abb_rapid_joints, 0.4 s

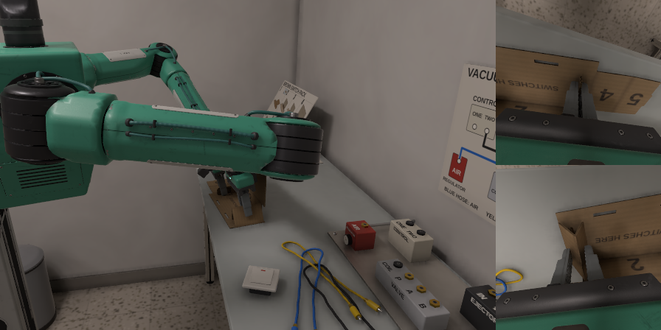R joints 84 26 -104 111 -113 79 -86, 515 -67 38, 18 -6 -98, 9 99 -5, 20. L joints 94 31 -122 114 67 -60 84, 520 117 16, 21 -2 -98, 12 99 0, 3. Torso joints 682. Base. Camera 117 -922 541, 40 84 -36, 91 -42 1
T_ROB_R: MoveAbsJ [83.7,26.3,-104.4,110.5,-112.5,79.1,-86.2], vmax, fine, tool0;
T_ROB_R: g_MoveTo 20.4;
T_ROB_L: MoveAbsJ [94.4,31.2,-121.6,113.9,66.9,-59.8,84.0], vmax, fine, tool0;
T_ROB_L: g_MoveTo 2.7;
Set_torso [681.8];
Set_base [0.0,0.0,0.0];

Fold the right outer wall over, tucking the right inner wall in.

T_ROB_R: MoveAbsJ [83.4,24.6,-105.4,109.0,-112.5,80.4,-86.1], vmax, fine, tool0;
T_ROB_R: g_MoveTo 35.8;
T_ROB_L: MoveAbsJ [93.6,30.9,-121.9,113.4,66.3,-59.4,84.3], vmax, fine, tool0;
T_ROB_L: g_MoveTo 4.8;
Set_torso [680.5];
Set_base [0.0,-0.1,0.0];
